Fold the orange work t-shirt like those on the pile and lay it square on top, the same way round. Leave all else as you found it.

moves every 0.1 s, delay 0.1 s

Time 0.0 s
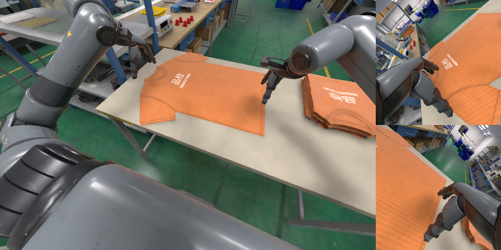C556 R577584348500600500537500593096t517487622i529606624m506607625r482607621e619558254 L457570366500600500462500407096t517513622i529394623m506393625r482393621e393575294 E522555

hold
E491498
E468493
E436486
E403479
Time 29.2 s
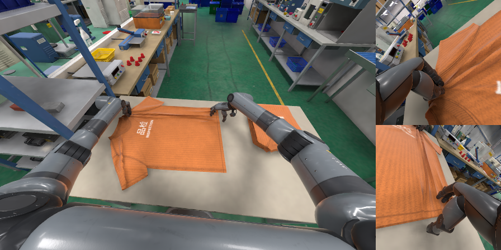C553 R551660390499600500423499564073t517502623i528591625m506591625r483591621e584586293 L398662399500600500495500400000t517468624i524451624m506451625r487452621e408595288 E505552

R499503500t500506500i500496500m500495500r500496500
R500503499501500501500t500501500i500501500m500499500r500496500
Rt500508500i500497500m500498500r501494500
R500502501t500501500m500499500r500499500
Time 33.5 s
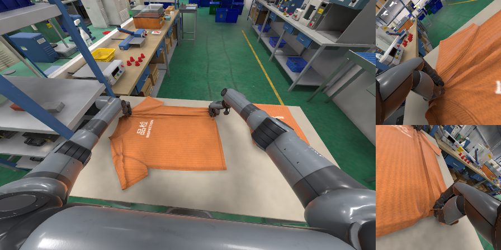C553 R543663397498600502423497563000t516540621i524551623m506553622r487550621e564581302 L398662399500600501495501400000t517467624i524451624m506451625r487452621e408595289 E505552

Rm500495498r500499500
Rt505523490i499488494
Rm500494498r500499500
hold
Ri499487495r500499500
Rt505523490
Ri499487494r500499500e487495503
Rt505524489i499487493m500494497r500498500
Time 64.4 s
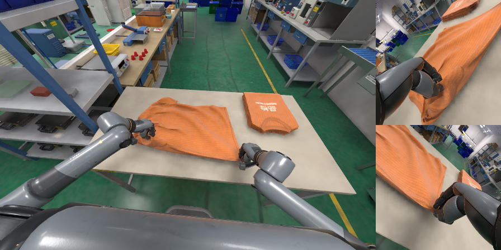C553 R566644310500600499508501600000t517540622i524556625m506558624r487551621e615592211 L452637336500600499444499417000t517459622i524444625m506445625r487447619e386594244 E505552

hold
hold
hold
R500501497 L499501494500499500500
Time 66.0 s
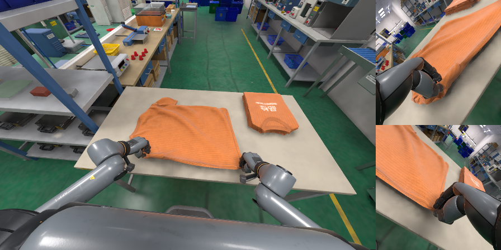C553 R566650301500600499508501600000t517540622i524556625m506558624r487551621e613590202 L449643314500600500457500410000t516459622i524444625m506445625r487447619e388592219 E505552

R500505493 L496507483500497500500e463425533
R500506491 L494510475500495499500e479439519
R501507489 L495512472500494499500e495473495
R501508489 L496513474500494499500
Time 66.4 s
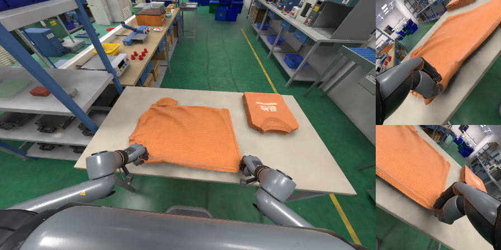C553 R566653298500600499508501600000t517540622i524556625m506558624r487551621e613589199 L447647306500600500462500408000t516459622i524444625m506445625r487447619e375567228 E505552

R500508489 L496513476500495500500
R500508491 L496513478499495500500
R500507493 L497512480499495500500
R500506494 L497511482500496500500
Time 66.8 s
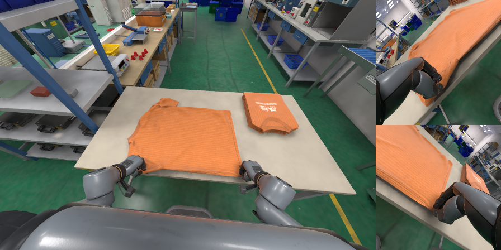C553 R566656294500600499508501600000t517540622i524556625m506558624r487551621e611588195 L445653296500600499470500405000t516459622i524444625m506445625r487447619e378568218 E505552

R501506494 L498509484500496500500
R501505495 L498508486500497500500
R501503497501500500500 L498505492500498500500
hold
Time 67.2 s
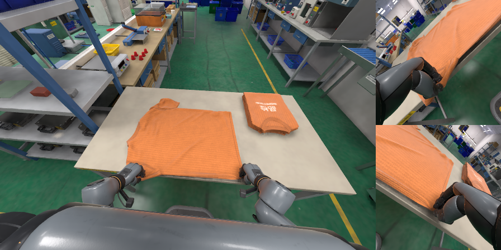C553 R566659292500600499508501600000t517540622i524556625m506558624r487551621e609588193 L444656289500600500474500403000t516459622i524444625m506445625r487447619e382570208 E505552

hold
hold
hold
hold
Le495495509
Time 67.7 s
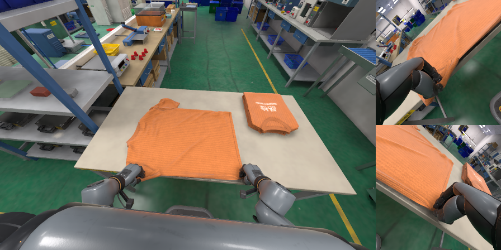C553 R567659291500600500508500600000t517540622i524556625m506558624r487551621e609587192 L444657289500600500475500403000t516459622i524444625m506445625r487447619e382570207 E505552

Le488487521
L500500500e485482529
Le486481531
Le488481532
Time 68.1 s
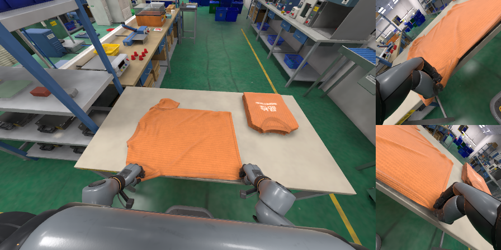C553 R567659291500600500508500600000t517540622i524556625m506558624r487551621e609587192 L444656289500600500475500403000t516459622i524444625m506445625r487447619e378566214 E505552

Le491482532
Le493482533
Le495484529
Le498487526
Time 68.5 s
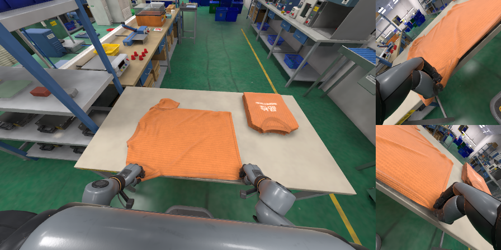C553 R567659291500600500508500600000t517540622i524556625m506558624r487551621e609587192 L445656289500600500475500403000t516459622i524444625m506445625r487447619e374558228 E505552

Le499489524
Le499489522
Le500490520
Le500492515
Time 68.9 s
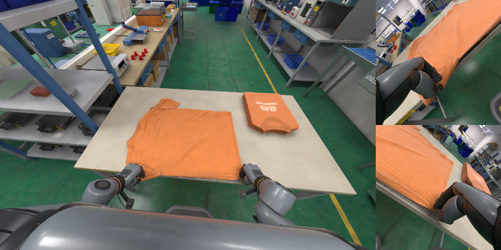C553 R567659291500600500508500600000t517540622i524556625m506558624r487551621e609587192 L445656289500600500475500403000t516459622i524444625m506445625r487447619e373553239 E505552

Le501493515
Le501494513
Le501495511
Le501494512
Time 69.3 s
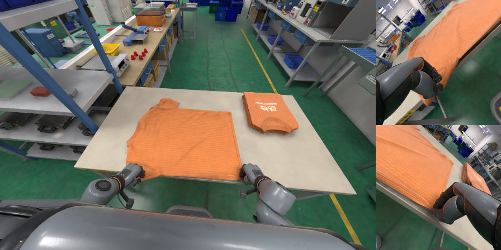C553 R567659291500600500508500600000t517540622i524556625m506558624r487551621e609587192 L444656289500600500475500403000t516459622i524444625m506445625r487447619e373550245 E505552

hold
Le501495510
hold
Le502496510
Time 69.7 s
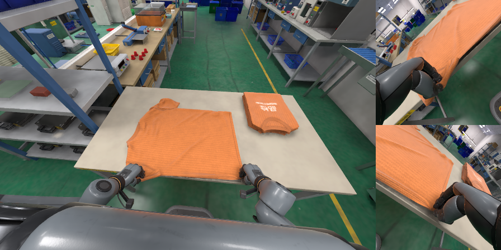C553 R567659291500600500508500600000t517540622i524556625m506558624r487551621e609587192 L444656289500600500475500403000t516459622i524444625m506445625r487447619e374548250 E505552

hold
Le502497508
Le502495511
hold
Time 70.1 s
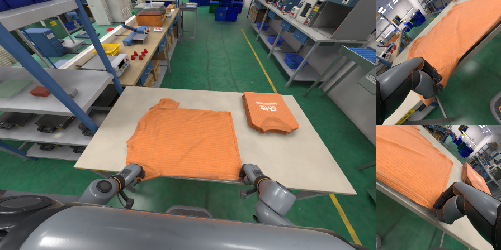C553 R567659291500600500508500600000t517540622i524556625m506558624r487551621e609587192 L444656289500600500475500403000t516459622i524444625m506445625r487447619e375547253 E505552

Le502497508
R500497501 L500497501499501500500
R500494502 L500492505
R500493503 L500490506500501500500
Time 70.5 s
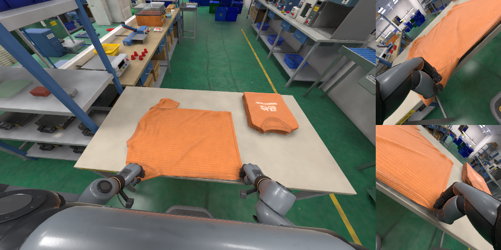C553 R567658292500600500508500600000t517540622i524556625m506558624r487551621e609587192 L445656290500600500474500403000t516459622i524444625m506445625r487447619e375545256 E505552

R501493503 L501488509500502500500
R501493504 L501487512500502500500
R501492505 L502487513500502500500
R501492506 L502488512501502500500e501490499
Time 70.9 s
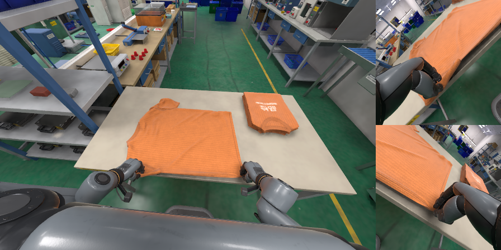C553 R567655293500600500508500600000t517540622i524556625m506558624r487551621e611587194 L445651294500600499472499404000t516459622i524444625m506445625r487447619e376540254 E505552

R501493506500499500500 L501489511501502500500e503489502
R501493507 L501489512500502500500e503489502
R501492508 L502488515500503500500e503491501
R501490509 L502490514
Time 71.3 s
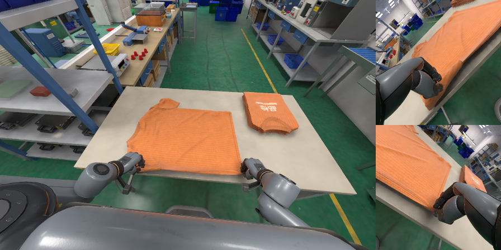C553 R567652296500600500507500600000t517540622i524556625m506558624r487551621e612586196 L445646299500600500469500405000t516459622i524444625m506445625r487447619e376536254 E505552

R501490510 L501495508
R501492508
hold
R501499501
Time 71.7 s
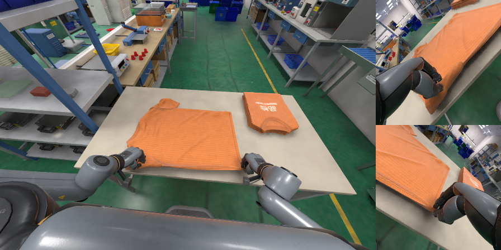C553 R568648300500600500507500600000t517540622i524556625m506558624r487551621e614587200 L446643303500600500467500405000t516459622i524444625m506445625r487447619e377535254 E505552

hold
hold
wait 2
R499500500
hold
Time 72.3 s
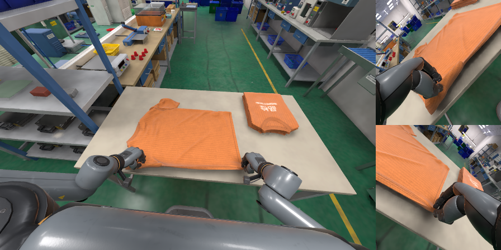C553 R568648300500600500507500600000t517540622i524556625m506558624r487551621e614587200 L446643303500600500467500405000t516459622i524444625m506445625r487447619e377535254 E505552

R500500500
hold
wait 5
R500499502 L499499503500504500500
R500499504 L499498507500508500500
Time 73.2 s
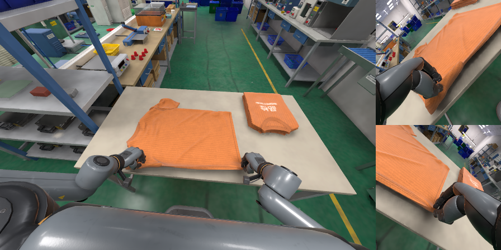C553 R568648300500600500507500600000t517540622i524556625m506558624r487551621e614587200 L446643303500600500467500406000t516459622i524444625m506445625r487447619e377535254 E505552

R500498505 L500496510500509500500
R500497505e503500506 L501495512500510500500
R501496506e503500507 L501495513500512500500
R501496507e502502508 L500496514500513500500
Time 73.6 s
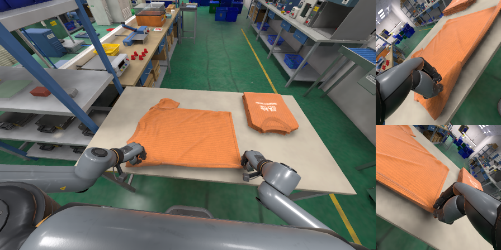C553 R568647302500600500507500600000t517540622i524556625m506558624r487551621e615587202 L446642307500600500453500412000t516459622i524444625m506445625r487447619e377534253 E505552

R500497508500501500500e502503508 L500495515500513500500
R500497508 L500494515500514500500
R500496508 L501492516500512500500e499501502
R500496508 L502490517501510500500e500502502
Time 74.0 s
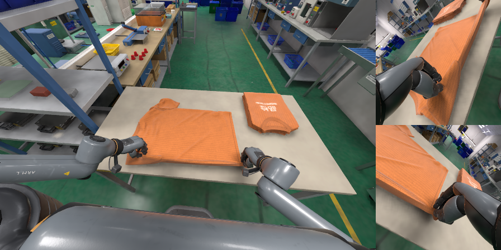C553 R568646306500600500508500600000t517541622i524555625m506558624r487551621e616588206 L446639314500600500436500423000t516459622i524444625m506445625r487447619e377533254 E505552

R501496508 L502489517500510500500e501499504
R502496509 L502487519501510500500e502497506
R503497511 L501489520500511501500e502497509
R503498512 L500491520500510501500
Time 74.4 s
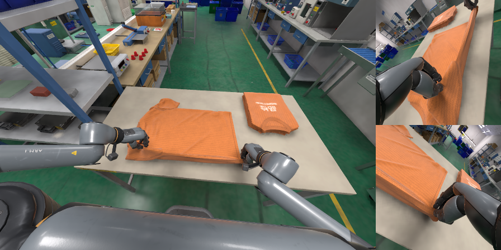C553 R568644310500600500508500600000t517541622i524555625m506558624r487551621e616589209 L447635322500600500425500433000t516459622i524444625m506445625r487447619e377533256 E505552

R501500512 L501494520500507500500
R500501513 L501498522
R500505514 L501505522500498501500
R501508514 L501511522500495501500
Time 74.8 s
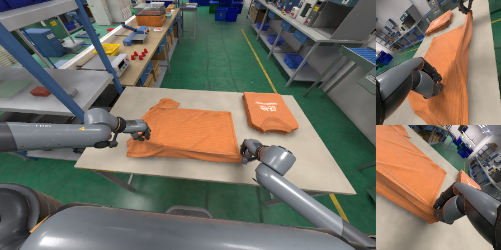C553 R569644315500600500508500600000t517541622i524555625m506558624r487551621e617592214 L447633331500600500420500440000t516459622i524444625m506445625r487447619e379532263 E505552

R501510514 L501514522500495500500
R501511514 L502515522500495500500
R501510512 L502515521500494500500
R501509511 L502515519501494499500
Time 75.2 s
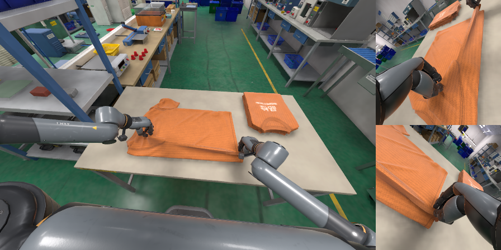C553 R569649321500600500508500600000t517541622i524555625m506558624r487551621e615595219 L448639341499600499425499434000t516459622i524444625m506445625r487447619e381536272 E505552

R501509510 L501515517501494499500
R501509510 L500515515501494500500
R501508509 L501514513501494500500
R501507508 L502515512500494500500
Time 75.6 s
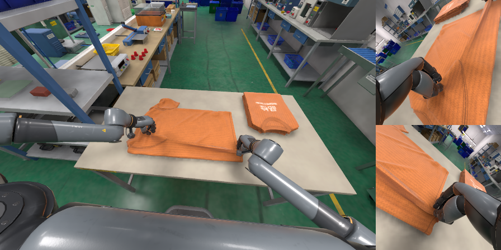C553 R569653326500600500508500600000t517541622i524555625m506558624r487551621e614598223 L449646348500600500432500427000t516459622i524444625m506445625r487447619e383544278 E505552

R501508508 L502514511500494500500
R501508508 L501513510500494500500
R500506507 L500512509501495500500
R500505505 L500511509501496500500
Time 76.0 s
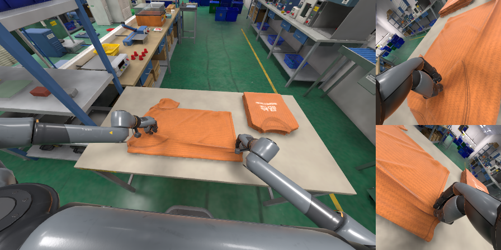C553 R570656329500600500508500600000t517541622i524555625m506558624r487551621e612600226 L449652353500600499438500421000t516459622i524444625m506445625r487447619e384552281 E505552

R501506504 L500510508500496500500
R501506503 L501509506500496500500
L500506503
hold
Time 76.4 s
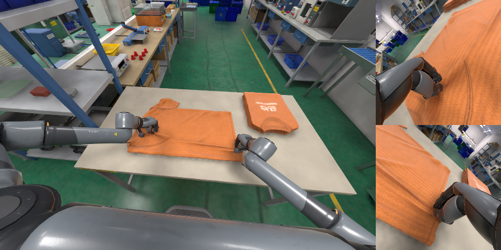C553 R570658331500600500508500600000t517541622i524555625m506558624r487551621e611601227 L450657356500600500443500418000t516459622i524444625m506445625r487447619e385557282 E505552

R500500500
hold
hold
R500500499m500492497
Rt503517493i499488495m500496498r500504501 L500500501t503482492i499512494m500504497r500496501
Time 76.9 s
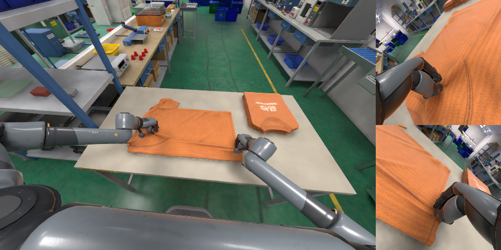C553 R570658331500600500508500600000t517541622i524555625m506558624r487551621e611602228 L450657356500600500443500418000t516459622i524444625m506445625r487447619e385558282 E505552

R500501498t501496500i501505500m500509501r499515502 L501501501t502503499i501495499m500490500r499490502
R500502498t500477502i502521500m500519500r498525501 Lt501523502i502480500m500483500r498478502
R499502497t500471502m500516500r498525499 L500502501t501530502m500478500
R499501497i502520500m500514500 L500502501i502480500m500483500r499489500
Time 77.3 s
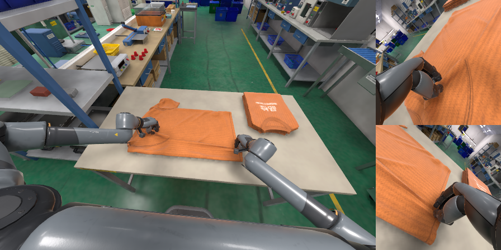C553 R570659331500600500508500600013t517535622i525562625m506566625r486565623e611602227 L450657356500600500443500418011t517464622i525438624m506436624r486435621e385558282 E505552

R500501498t500489500i501509500m500508500 Lt500511500i501490500m500490500r499491500
R500501498t500497500 L500501500
Li500499500
hold
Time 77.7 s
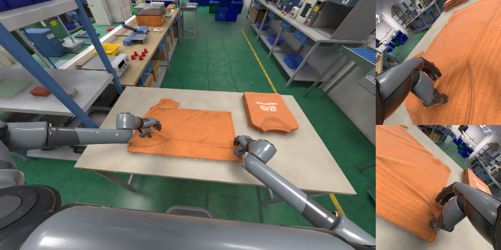C553 R570659330500600500508500600052t517512624i527581625m506581624r484581621e611602226 L450658357500600500443500418052t517488624i527419625m506419624r484420621e386559283 E505552

hold
hold
R500495500 L500495500500499500500
R500490501 L501489500
R501486501 L501485501
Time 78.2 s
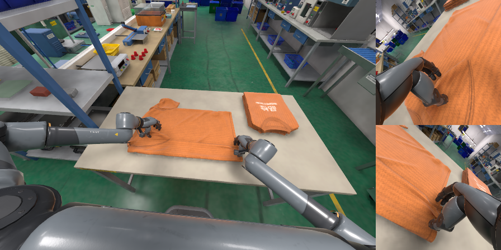C553 R570658329500600500508500600052t517512624i527581625m506581624r484581621e611601226 L450656357500600500444500417053t517488624i527419625m506419624r484419621e386558282 E505552

R501483501e507492503 L499483502
R500482503501499500500 L499483502
R500482505 L499484503500499500500
R500483508 L500485507
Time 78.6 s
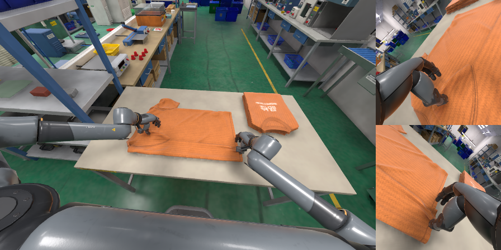C553 R570651331500600501507499600052t517512624i527581625m506581624r484581621e613599227 L450649358500600500444500417053t517488624i527419625m506419624r484419621e385553282 E505552

R500486512 L500487511500499500500
R500489516 L501489514500498500500
R501491518 L501490516
R502492517 L501492515
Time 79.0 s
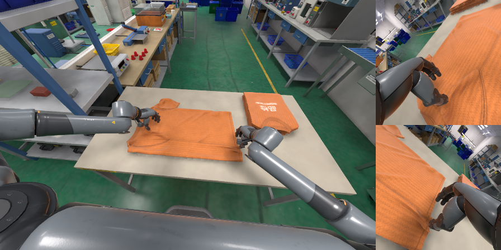C553 R570645336500600501507499600052t517512624i527581625m506581624r484581621e614598232 L450644363500600500446500416053t517488624i527419625m506419624r484419621e386550283 E505552

R501494514 L501495512500499500500e505493508
R500497508 L500498506
L500499502
R500500500
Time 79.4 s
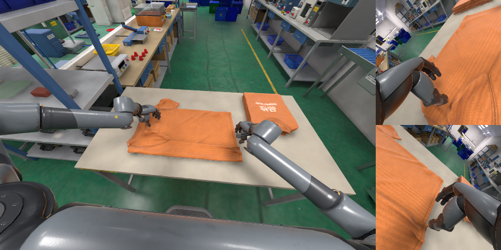C553 R570644341500600500507500600052t517512624i527581625m506581624r484581621e613599237 L450643367500600500447500415053t517488624i527419625m506419624r484419621e388548287 E505552

hold
B501500500
B509500500
B524500500
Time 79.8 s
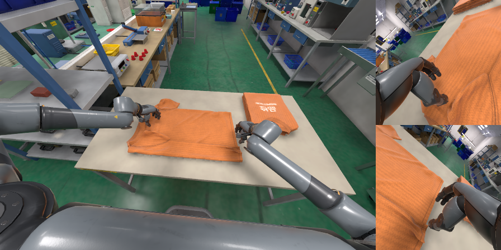C553 R570644341500600501507499600052t517512624i527581625m506581624r484581621e613599237 L450643367500600500447500415053t517488624i527419625m506419624r484419621e388548287 E505552

B539500500
B549500499
B550500499
B542500499
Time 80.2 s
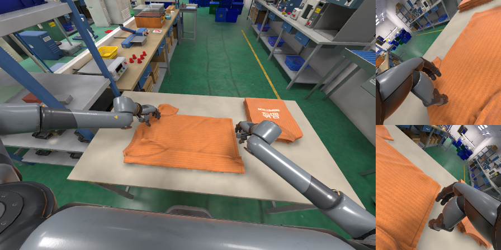C553 R570644341500600501507499600052t517512624i527581625m506581624r484581621e613599234 L450643367500600500447500415053t517488624i527419625m506419624r484419621e388548283 E505552

R500498496500500500500 B530500500
hold
hold
hold
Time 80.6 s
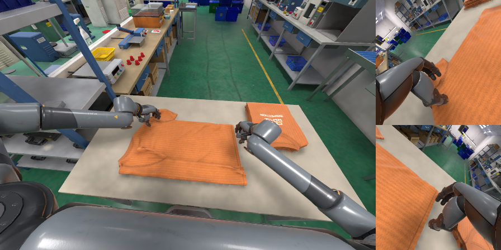C553 R570645341500600500507500600052t517512624i527581625m506581624r484581621e613598237 L450643366500600500447500415053t517488624i527419625m506419624r484419621e388548286 E505552

L500498499500500500500
L500501502
hold
hold
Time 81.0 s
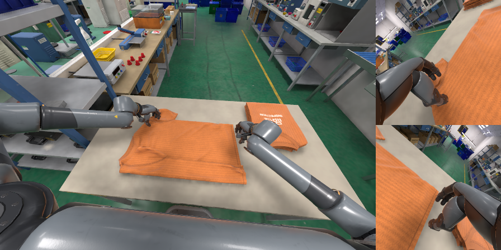C553 R570644341500600500507500600052t517512624i527581625m506581624r484581621e613599237 L450643367500600500447500415053t517488624i527419625m506419624r484419621e388548286 E505552

hold
R500499504 L500499505
R500500511 L501500514
R500502518 L502500521500499500500
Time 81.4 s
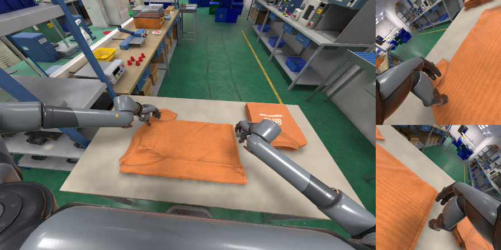C553 R570644343500600501507499600052t517512624i527581625m506581624r484581621e613599239 L450643369500600500447500415053t517488624i527419625m506419624r484419621e389548288 E505552

R501503521 L502500524
R500502522 L501500524500499500500
R499502523 L501499525
R500502525 L501500527500499501500
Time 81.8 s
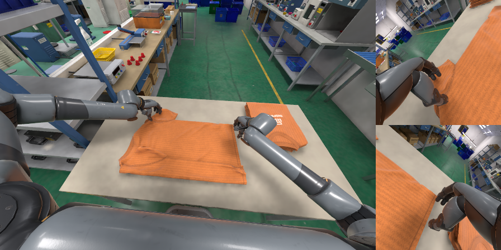C553 R570645352500600500507500600052t517512624i527581625m506581624r484581621e611600245 L450643379501600500448500415053t517488624i527419625m506419624r484419621e394548294 E505552

R501502526 L501501529
R500502525 L501501528500498500500
R499502524 L502499528501498500500e522499517
R499501523 L502499526e522501516
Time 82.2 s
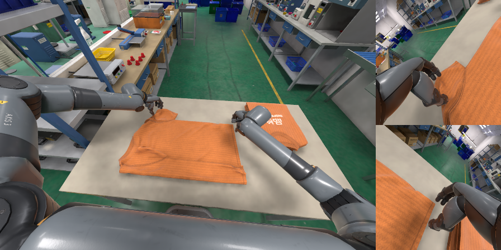C553 R570646363500600500507500600052t517512624i527581625m506581624r484581621e607601254 L451643391501600499450500414053t517488624i527419625m506419624r484419621e402548301 E505552

R500501521 L502498524
R500501518 L500500520500499500500
R500500515 L499500516
R500500508 L499501509
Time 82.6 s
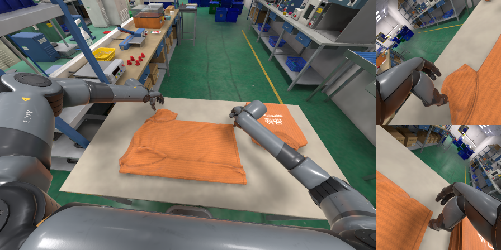C553 R570647372500600500507500600052t517512624i527581625m506581624r484581621e603600262 L451643401501600500451500413053t517488624i527419625m506419624r484419621e410550307 E505552

hold
R500499499 L500499499
hold
R500500500500501500500
